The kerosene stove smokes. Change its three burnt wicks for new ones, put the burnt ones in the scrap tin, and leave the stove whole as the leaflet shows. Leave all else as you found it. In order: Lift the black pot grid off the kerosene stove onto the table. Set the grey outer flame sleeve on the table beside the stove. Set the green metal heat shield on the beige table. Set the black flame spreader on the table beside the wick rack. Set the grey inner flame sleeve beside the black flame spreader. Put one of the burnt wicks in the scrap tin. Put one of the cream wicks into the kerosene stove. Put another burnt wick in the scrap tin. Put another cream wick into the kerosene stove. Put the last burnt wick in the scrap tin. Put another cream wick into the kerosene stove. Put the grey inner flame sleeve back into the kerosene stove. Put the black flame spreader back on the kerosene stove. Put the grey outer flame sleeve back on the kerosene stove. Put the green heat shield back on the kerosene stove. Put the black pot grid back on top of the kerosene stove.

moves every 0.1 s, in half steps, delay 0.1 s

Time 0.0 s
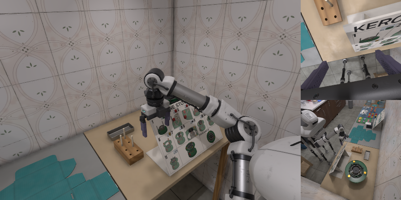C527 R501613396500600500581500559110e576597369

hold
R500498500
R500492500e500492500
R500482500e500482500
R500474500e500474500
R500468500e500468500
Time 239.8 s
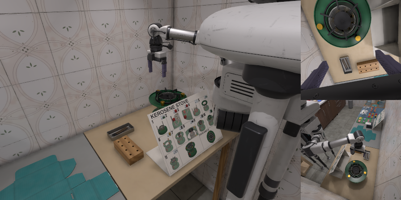C527 R506578481500600500559500420110e585537440

hold
hold
hold
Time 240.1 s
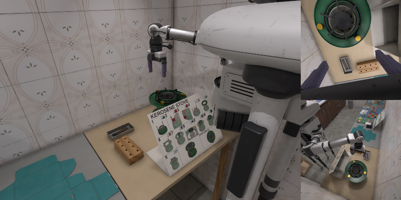C527 R506578481500600500559500420110e585537440

done
